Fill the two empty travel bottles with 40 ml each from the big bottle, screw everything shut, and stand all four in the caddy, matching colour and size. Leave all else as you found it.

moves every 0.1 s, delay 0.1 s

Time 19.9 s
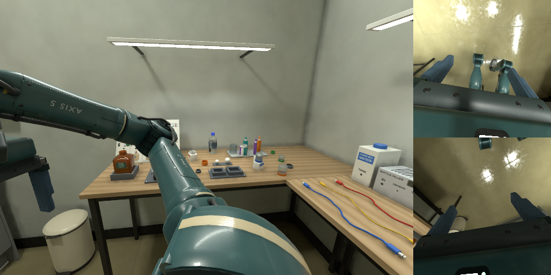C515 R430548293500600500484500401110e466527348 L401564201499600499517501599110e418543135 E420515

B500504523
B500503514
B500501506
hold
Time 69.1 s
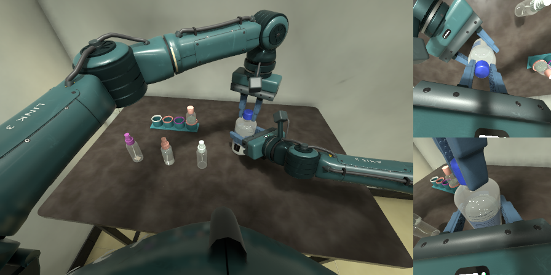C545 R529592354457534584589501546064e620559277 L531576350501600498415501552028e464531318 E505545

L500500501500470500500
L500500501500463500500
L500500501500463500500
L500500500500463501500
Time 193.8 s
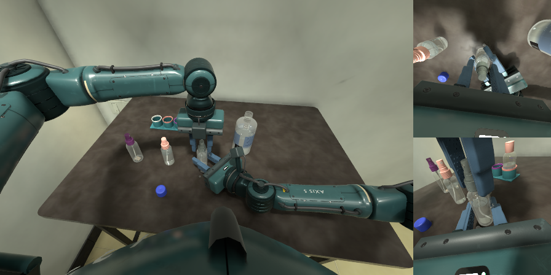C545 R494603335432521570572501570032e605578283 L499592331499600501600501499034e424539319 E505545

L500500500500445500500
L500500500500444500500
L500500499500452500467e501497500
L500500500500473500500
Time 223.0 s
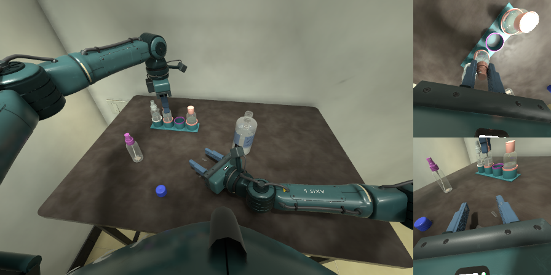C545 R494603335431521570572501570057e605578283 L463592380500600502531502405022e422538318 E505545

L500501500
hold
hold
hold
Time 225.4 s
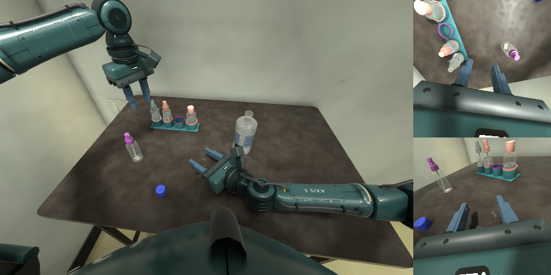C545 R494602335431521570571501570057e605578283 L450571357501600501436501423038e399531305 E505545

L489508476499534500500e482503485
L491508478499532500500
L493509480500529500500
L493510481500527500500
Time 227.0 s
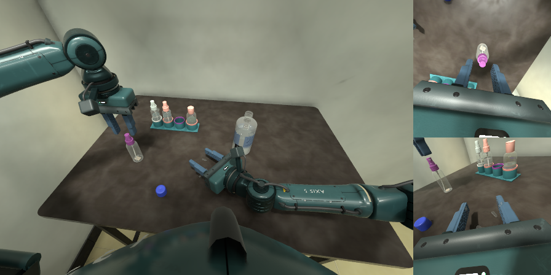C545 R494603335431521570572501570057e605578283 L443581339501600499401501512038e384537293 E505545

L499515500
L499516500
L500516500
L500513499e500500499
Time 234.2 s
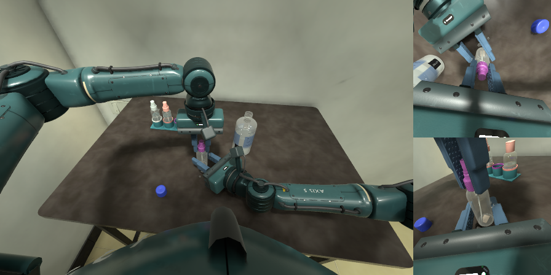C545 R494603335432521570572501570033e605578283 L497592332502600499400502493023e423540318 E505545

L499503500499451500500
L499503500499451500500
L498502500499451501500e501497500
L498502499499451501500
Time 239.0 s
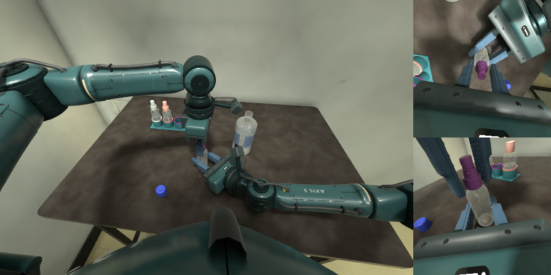C545 R494602335432521570572501570033e605578283 L496591331501600500472501404034e423539318 E505545

L500500500501556500500
L500500500500556500500
L500500500500557500500
L500500500500557500500e501499500
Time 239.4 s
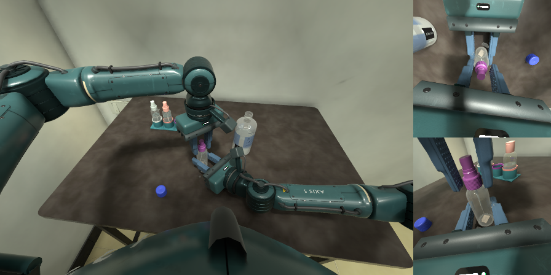C545 R494603335432521570572501570033e605578283 L496591332501600500411501455034e423540318 E505545

L500501500500556500500
L500500501500556500500
L500500500500556500500
L500500500500557500500e501498500
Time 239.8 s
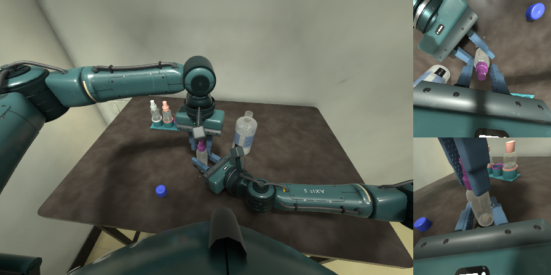C545 R494602335432521570572501570033e605578283 L497591333501600499406501534034e424540318 E505545

L500500500500553500467
L500500501500534500500
hold
L500500500500502500500
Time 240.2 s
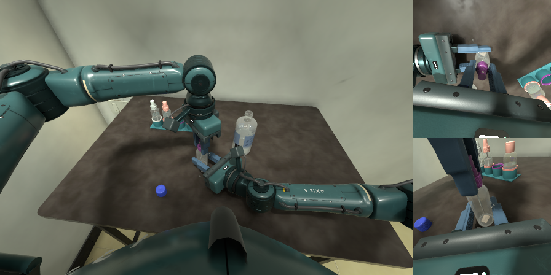C545 R494602335432521570572501570033e605578283 L498591333500600499449501586023e424539318 E505545

hold
hold
L500500500500481500500
L500500500500463500500
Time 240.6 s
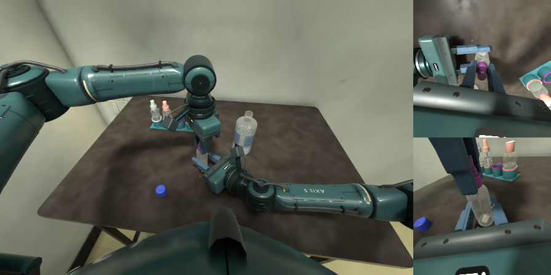C545 R494602335432521570572501570033e605578283 L498591333500600499451501587023e424539318 E505545

L500500500500455500500
L500501500500454500500e500498500
L500501500500454500500
L500501501500454500500
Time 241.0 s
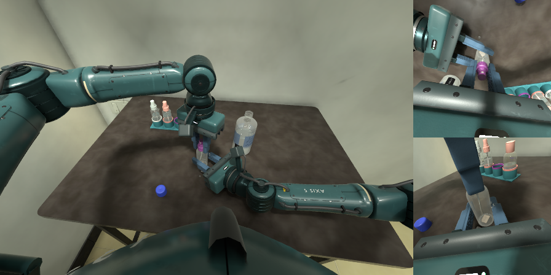C545 R494602335432521570572501570033e605578283 L497591333501600499411501546023e424540318 E505545

L499500501500454500500
L499500501500454501500e501496500
L499500500500454501500
L500500500500454501500
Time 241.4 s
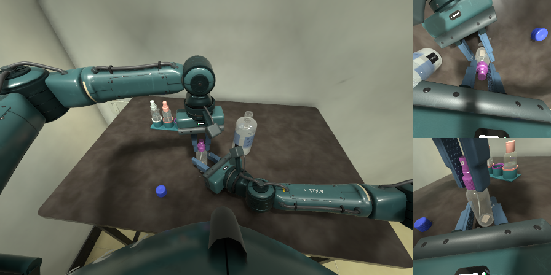C545 R494603335431521570572501570033e605578283 L496591332502600499402502481023e423539318 E505545

L500500500500454501500
L500500500500454501500
L499500500500454501500
L499500500500454500500e501496500
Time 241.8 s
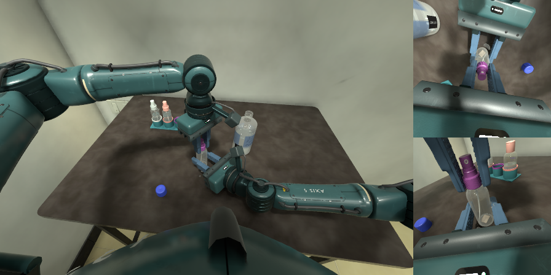C545 R494602335431521570571501570033e605578283 L497591331502600500434502425023e424539318 E505545

L499500500500454500500
L499500500499454501500
L499500500499454501500
L499499500499454501500
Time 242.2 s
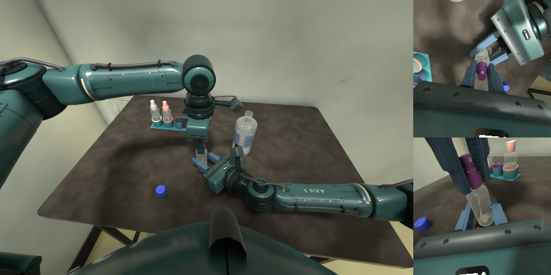C545 R494602335431521570571501570033e605578283 L497591331502600502494502400023e423538318 E505545

L498499499499454501500e501495500
L498500499499454500500
L499500499499454500500
L499500500499454501500
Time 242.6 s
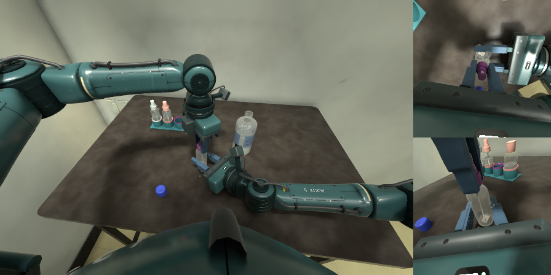C545 R494602334431521570571501570033e605578283 L497590330501600502557501418023e423537318 E505545

L500499500499454501500
L500499499499454500500
L500499499499454500500e501495500
L500499499499455500500
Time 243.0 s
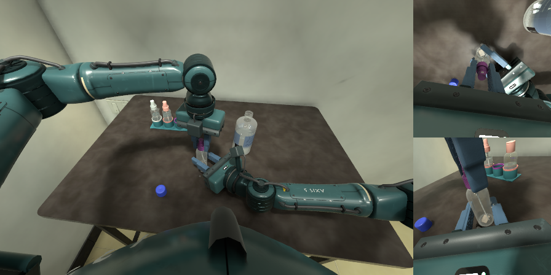C545 R494602335431521570571501570033e605578283 L498590331499600502596501471023e424538318 E505545

L500499498499455500500
L500499498499454500500
L500499498499454500500
L500499499499457500500
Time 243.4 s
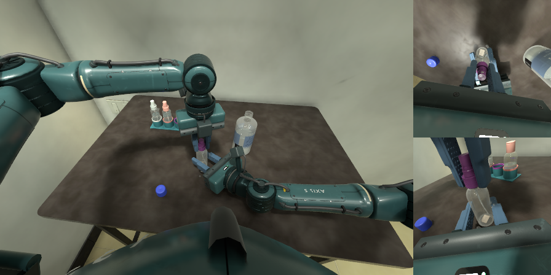C545 R494602334431521570571501570033e605578283 L499590331498600501594501535023e424536318 E505545

L500500499499473500500
L500500499500489500500
hold
hold
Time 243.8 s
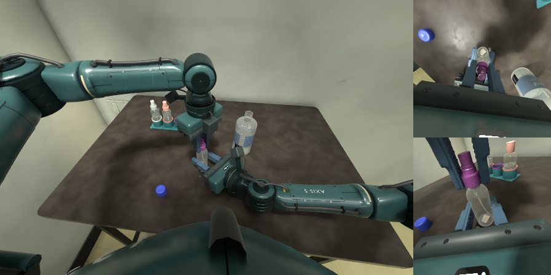C545 R494602334432520570572501570033e605578283 L499590332498600500571501570023e424537318 E505545

L500499499
L500497499
L500496499
hold
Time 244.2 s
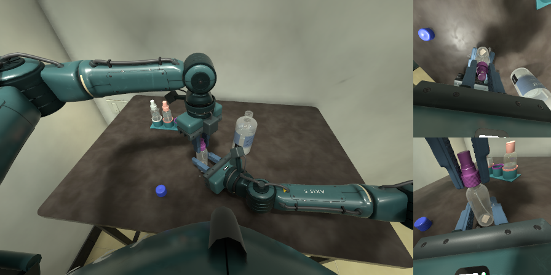C545 R494602334432520570572501570033e605578283 L499590331498600500571501571023e424536318 E505545

L500498500
hold
hold
L500500499
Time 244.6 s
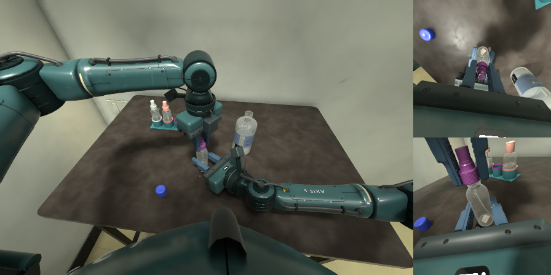C545 R494602335432520570572501570033e605578283 L499589331498600500571501570023e424536318 E505545

hold
L500497499e501496500
L501493499e501493500
L501489499
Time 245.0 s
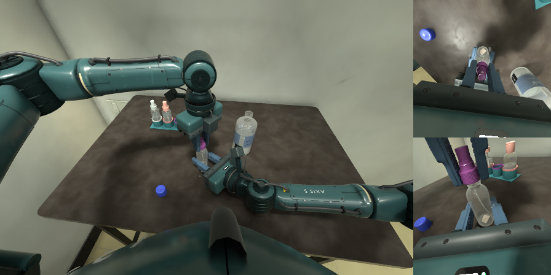C545 R494602335432520570572501570033e605578283 L499588331498600500571501570023e424535318 E505545

L500488500
L499487501
L499487501
L500487501
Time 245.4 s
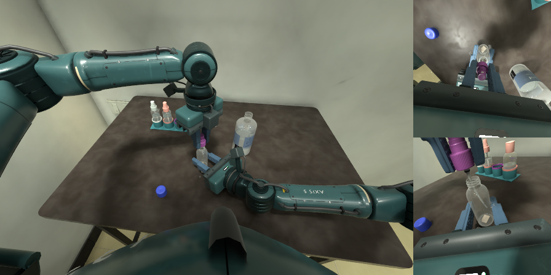C545 R494603335432521570572501570033e605579283 L499584331498600500571501570023e424533318 E505545

L500487501
L500488500
L500491500
L500495500
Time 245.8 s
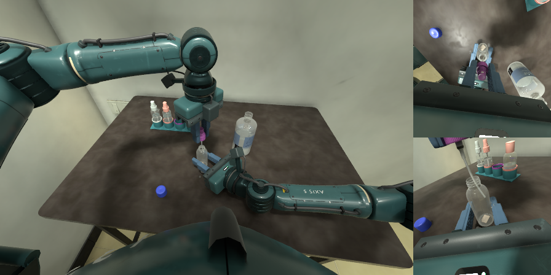C545 R494603335432521570572501570033e605579283 L499579331498600500571501570023e424531318 E505545

hold
hold
hold
L499498499
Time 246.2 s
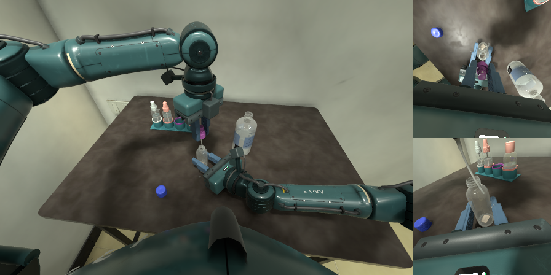C545 R494603335432521570572501570033e605579283 L499578331498600500571501570023e424530318 E505545

L498496498
L498493497
L499490497
L500488498
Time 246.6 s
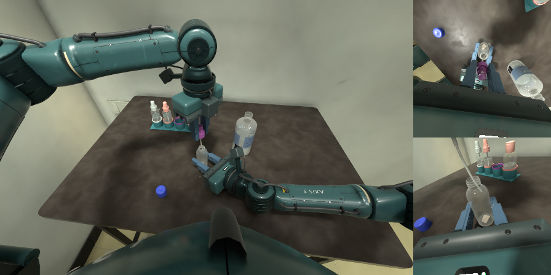C545 R494603335432521570572501570033e605579283 L498576331498600500571501570023e424530318 E505545

L499486498
L499487498
L499488498
L499490499
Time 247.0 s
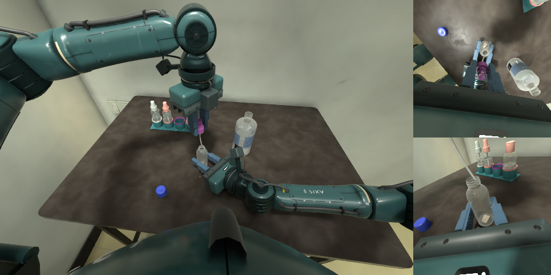C545 R494603335432521570572501570033e605579283 L498571330498600500571501570023e423527317 E505545

L499492500
hold
hold
hold
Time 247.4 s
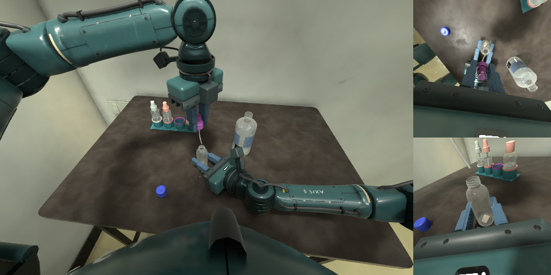C545 R494603335432521570572501570033e605579283 L498568329498600500571501570023e423526317 E505545

hold
R500500500500500500519
hold
hold
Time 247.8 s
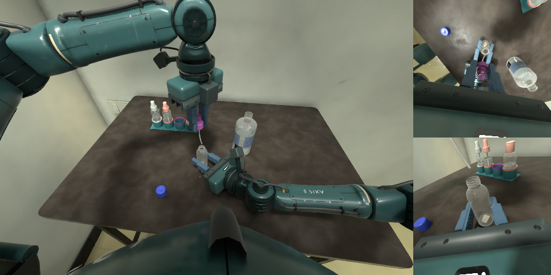C545 R494603335432521570572501570037e605579283 L498568329498600500571501570023e423526317 E505545

hold
hold
hold
R504500496 L497499500500503500500
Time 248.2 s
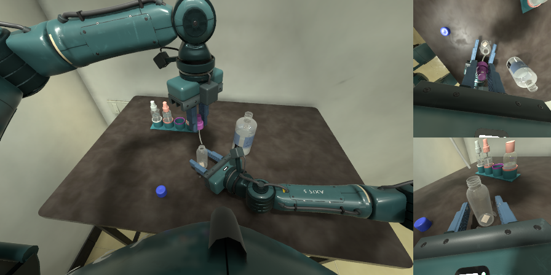C545 R494603335432521570572501570052e605579283 L498568329498600500571501570023e423526317 E505545

R508499492 L493499500500505500500
R511499490 L489499500500507499500
R513498489 L488499500500508500500
R516497486 L486500500500510500500
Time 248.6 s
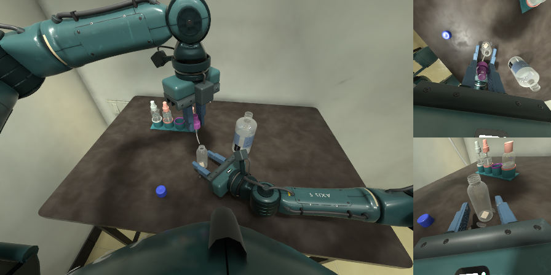C545 R497603332432521570572501570052e608578280 L495567329499600500576501565023e421526316 E505545

R520495485 L485500499500511500500
R524494485500502501500 L482501499500512500500e484500493
R527492486501504501500 L482502500500513501500
R529490487501504500500 L481504501499513501500
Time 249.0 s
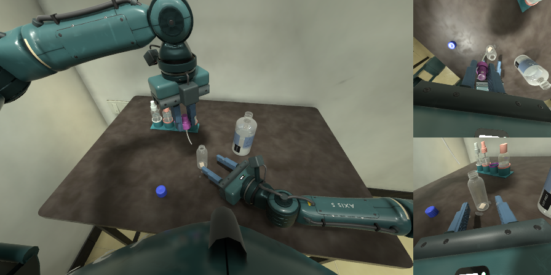C545 R505601326432520571572501569052e615576273 L489567329499600500585501553023e415527314 E505545

R530487489501504500538 L481507501499514500500
R530487494500504501500 L481510501500514500500
R531488500500504501500 L483512500500515500500
R531487505501504501500 L486515500500515500500
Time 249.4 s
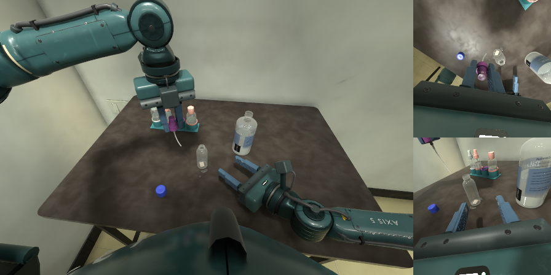C545 R518595321437519575576501565062e624570263 L481570329499600500594501535023e408529311 E505545

R529486510501504500500 L490517500500514500500
R527486514501505500500 L493518500500513500500
R525487518501504501500 L495519500500513500500
R521490519500504501500 L497518500500513500500
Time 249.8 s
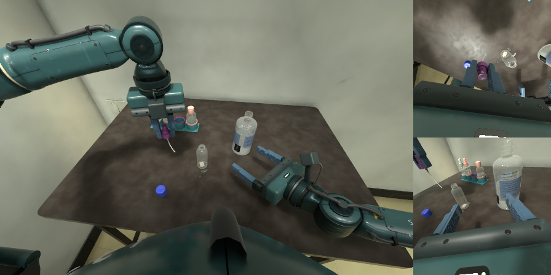C545 R530590325441518579580501560090e630562254 L476576329499600500599501515023e403534309 E505545

R517492520500504500500 L500516501500512500500
R512494519501503500500 L502514501500510500500
R509496519501503500500 L502512501500509500500
R504497517 L502510500501508500500
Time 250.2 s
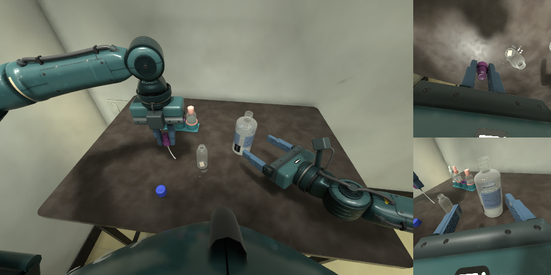C545 R537586333445517582583501556090e632559253 L475583329499600500600501497023e403537309 E505545

R500498514500502500500 L501508500500506500500
R498499508 L501505500500503500500
hold
hold
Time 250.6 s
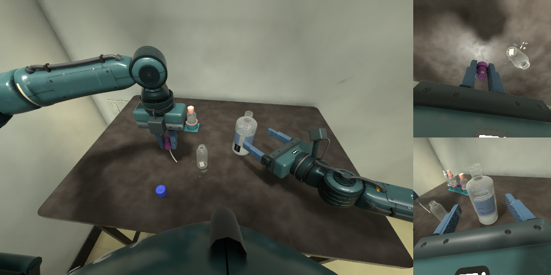C545 R538585339447517583584501554090e630559256 L476587329499600501599501489023e403539309 E505545

hold
R498501504
R495501508e496500511
R492500512
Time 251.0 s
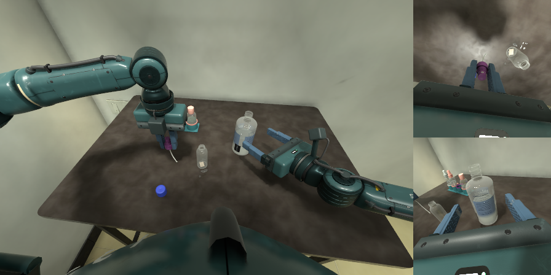C545 R538585339447517583585501553090e630559257 L476587329499600501599501489023e403539309 E505545

R490500514
R489501516
R489501517
R489500517
